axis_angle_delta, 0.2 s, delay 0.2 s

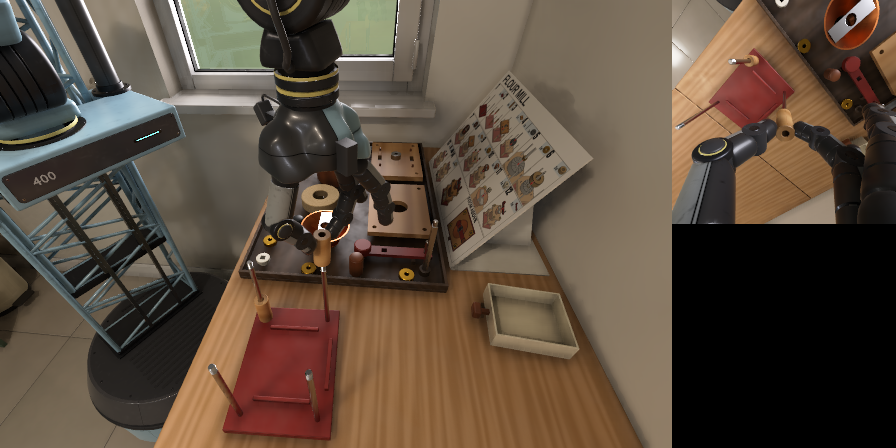R 703 95 1074, 0 0 -100, 26 97 0, 17, tips 0 -20 175, 30 101 174, 0 20 178, -30 94 176. Camera 912 -141 1364, -46 60 -66, 81 59 -3

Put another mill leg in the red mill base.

position: -0.1 -0.1 -0.6; rotation: 0.95 -0.30 0.01 2.8; gripper: 0.3; thumb: 0.0 1.1 -0.4; index: 0.0 0.0 0.0; middle: 0.0 -1.6 -0.5
